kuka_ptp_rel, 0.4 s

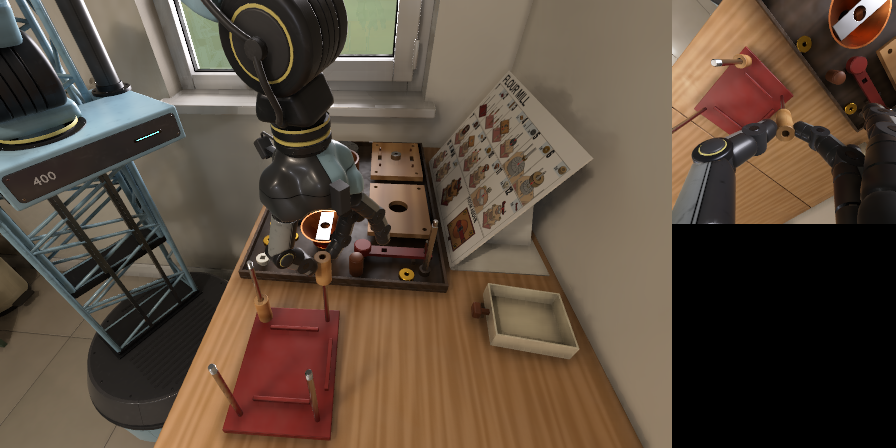R joints 4 31 14 105 -7 44 -62, 702 93 1031, 1 4 -100, 26 97 5, 17, tips 0 -20 175, 30 101 174, 0 20 178, -30 94 176. Torso joints 555. Camera 912 -141 1364, -46 60 -66, 81 59 -3

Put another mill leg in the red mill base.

PTP_REL {A1 -0.08, A2 0.68, A3 -0.15, A4 0.31, A5 -0.22, A6 -0.98, A7 0.11}
GRIP(2.6)
